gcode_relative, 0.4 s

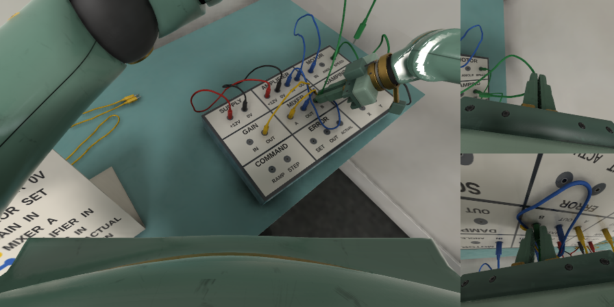R 524 -238 84, 26 53 -81, -90 43 -1, 11. L 614 -240 360, 79 -44 -42, 14 -54 83, 2. Base. Head 0 66. Camera 176 0 501, 41 0 -91, 0 -100 0

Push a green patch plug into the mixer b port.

T1 G91 G1 X0.0 Y-0.1 Z0.8 A-0.1 B-0.1 C-0.1 S24.6
T2 G91 G1 X0.0 Y0.0 Z0.0 A0.0 B0.0 C0.0 S0.4
